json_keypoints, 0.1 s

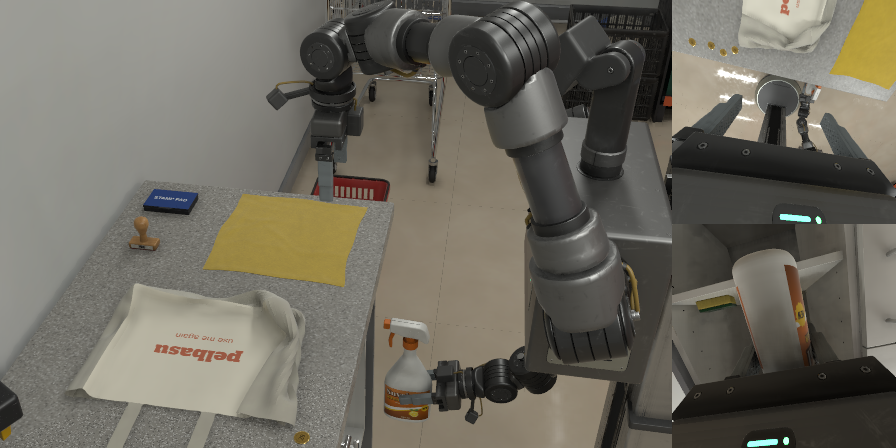R 341 -183 626, 97 3 -25, -3 100 0, 56. L 456 35 1297, 0 0 -100, 0 -100 0, 110. Camera 239 1149 1969, 16 -81 -56, -98 -18 -1
{"right": {"points": [224.6, -186.5, 656.3, 341.9, -220.9, 626.1, 339.5, -144.6, 626.3]}, "left": {"points": [455.6, 35.1, 1417.2, 455.6, -29.8, 1297.1, 455.6, 100.2, 1297.2]}}

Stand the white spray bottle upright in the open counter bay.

{"right": {"points": [272.1, -182.9, 655.2, 388.2, -216.5, 625.0, 388.4, -150.0, 625.1]}, "left": {"points": [455.8, 35.6, 1416.8, 456.0, -29.3, 1296.8, 455.8, 100.7, 1296.8]}}
